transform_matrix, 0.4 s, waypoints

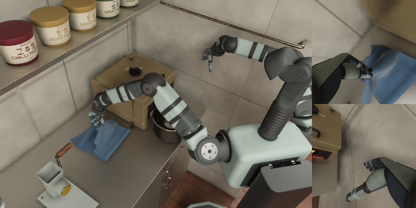R 561 35 365, 0 0 -100, 100 0 0, 81, tips 13 -10 103, 18 89 104, 3 90 105, -11 90 102. L 443 594 144, -18 -18 -97, -67 -70 25, 0, tips 14 -31 107, 20 -43 106, 3 -41 106, -11 -38 102. Camera -389 519 1086, 69 -17 -71, -19 -98 5
right matrix: 0.000 1.000 -0.002 0.561 1.000 0.000 -0.001 0.035 -0.001 -0.002 -1.000 0.365; gripper: 0.081; thumb: 0.013 -0.010 0.103; index: 0.018 0.089 0.104; middle: 0.003 0.090 0.105; ring: -0.011 0.090 0.102
left matrix: 0.721 -0.671 -0.175 0.443 -0.693 -0.697 -0.184 0.594 0.001 0.254 -0.967 0.144; gripper: 0.000; thumb: 0.014 -0.031 0.107; index: 0.020 -0.043 0.106; middle: 0.003 -0.041 0.106; ring: -0.011 -0.038 0.102

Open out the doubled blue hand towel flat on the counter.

right matrix: 0.000 1.000 -0.001 0.561 1.000 0.000 -0.001 0.035 -0.001 -0.001 -1.000 0.365
left matrix: 0.669 -0.645 -0.370 0.391 -0.743 -0.578 -0.337 0.526 0.004 0.500 -0.866 0.181; thumb: 0.014 -0.053 0.099; index: 0.017 -0.032 0.102; middle: 0.004 -0.035 0.104
